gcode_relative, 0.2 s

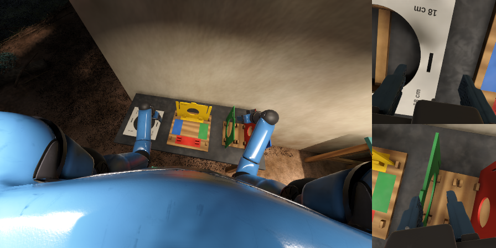R 535 -297 1032, 48 17 -86, 34 -94 0, 36. L 521 304 888, 17 -1 -99, -5 -100 0, 76. Base. Camera 93 8 1725, 45 6 -89, 13 -99 0

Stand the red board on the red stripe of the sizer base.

T1 G91 G1 X-15.0 Y-42.6 Z-2.3 A0.0 B-0.2 C-7.9 S36.2
